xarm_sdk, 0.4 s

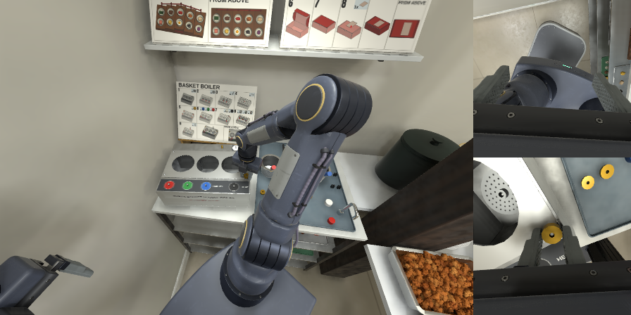R 291 -406 157, -1 -1 -100, -96 -27 1, 26. L 250 156 381, 0 0 -100, 34 -94 0, 110. Base. Head -47 48. Camera 25 -58 765, 46 -49 -74, -73 -68 0
right.set_servo_cartesian([291.3, -405.5, 156.9, 179.4, -0.4, -74.6])
right.set_gripper_position(198)
left.set_servo_cartesian([250.4, 156.4, 381.4, 179.9, -0.1, 19.8])
left.set_gripper_position(850)
base.move(0.0, 0.0, 0.0)
head.move(-47.0, 48.1)

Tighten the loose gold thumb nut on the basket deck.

right.set_servo_cartesian([293.9, -405.5, 156.3, 179.8, -0.5, -115.5])
right.set_gripper_position(102)
left.set_servo_cartesian([250.6, 156.5, 381.3, 179.9, -0.1, 19.8])
base.move(0.1, 0.0, 0.0)
